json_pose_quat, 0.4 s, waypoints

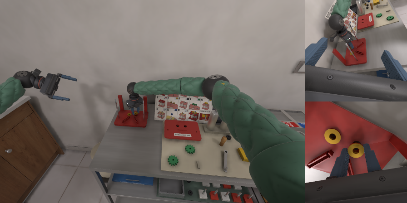R 919 -42 914, 0 0 -100, 36 -93 0, 31. L 850 301 1198, -11 -94 -31, -79 28 -55, 110. Base. Camera 154 -13 1566, 79 -16 -59, -20 -98 0
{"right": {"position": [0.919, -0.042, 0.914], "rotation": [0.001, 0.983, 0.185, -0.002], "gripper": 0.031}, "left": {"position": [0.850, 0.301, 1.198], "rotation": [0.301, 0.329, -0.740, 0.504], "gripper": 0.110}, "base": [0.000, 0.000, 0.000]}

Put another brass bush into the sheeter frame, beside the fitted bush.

{"right": {"position": [0.920, -0.043, 0.913], "rotation": [0.002, 0.983, 0.185, -0.001], "gripper": 0.000}, "left": {"position": [0.850, 0.301, 1.199]}, "base": [0.000, 0.000, 0.001]}
